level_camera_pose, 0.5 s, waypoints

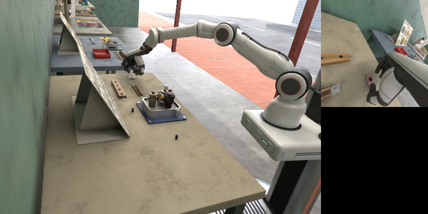R -126 507 1425, -1 100 0, -86 -1 51, 25, tips 23 34 154, 24 99 156, 8 62 106, -14 57 94, -30 55 85. Base. Camera 534, 4 45 89, 100 -9 0
R468627606499600500414499551025t500500500i500500500m500500500r500500500l500500500 B500500500

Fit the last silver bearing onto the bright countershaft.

R467634606497600501414497551024r500500499l499501499
